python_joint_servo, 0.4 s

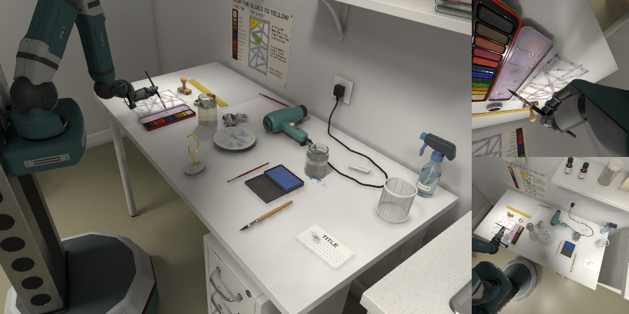R joints -46 33 145 -64 -127, 416 321 88, 95 30 -1, -23 69 -69, 3, tips 15 37 124, 23 54 125, 7 55 125. Torso joints 528. Base. Camera 255 -1044 717, 28 76 -58, 94 -34 1
arm.servo_j([-0.809, 0.581, 2.538, -1.110, -2.216])
arm.gripper.move(0.003)
arm.move_thumb(0.015, 0.037, 0.124)
arm.move_index(0.023, 0.054, 0.125)
arm.move_middle(0.007, 0.055, 0.125)
torso.move(0.528)
base.move(0.000, 0.000, 0.000)

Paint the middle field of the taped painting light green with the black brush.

arm.servo_j([-0.811, 0.685, 2.493, -1.168, -2.219])
arm.gripper.move(0.000)
arm.move_thumb(0.017, 0.050, 0.120)
arm.move_index(0.022, 0.045, 0.122)
arm.move_middle(0.006, 0.050, 0.123)
